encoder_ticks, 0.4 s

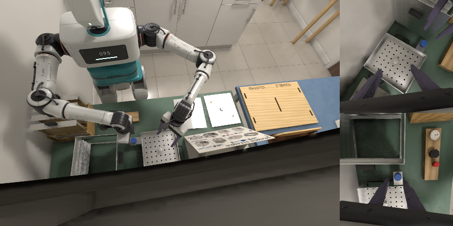R joints 94 4 -97 73 -85 85 -5, 493 27 174, 2 0 -100, -96 28 -2, 46. L joints 88 52 -87 94 93 -72 -13, 545 216 193, 20 -28 -94, -81 -58 0, 90. Torso joints 369. Base. Camera 741 124 1056, -36 16 -92, 23 97 8
3122,2097,950,2880,1082,3013,1988,46,3049,2639,1062,3114,3111,1227,1895,90,369,0,0,2048

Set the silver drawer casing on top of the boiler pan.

3164,2112,978,2896,1094,3052,1800,39,3049,2639,1062,3114,3111,1226,1895,90,369,0,0,2048
